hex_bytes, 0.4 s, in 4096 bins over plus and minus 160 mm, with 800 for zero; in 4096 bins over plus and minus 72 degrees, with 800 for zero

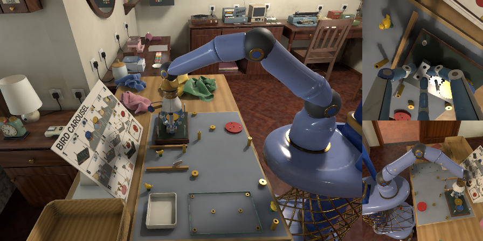R -54 580 761, 0 100 -6, 0 7 100, 25, tips 0 -25 147, 14 11 143, -14 12 144. Base. Camera 648, -2 58 81, 100 3 0

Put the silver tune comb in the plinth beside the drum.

7946FC5977E67F9786CAE8008008007E37DC7FC7E27FD813800800800
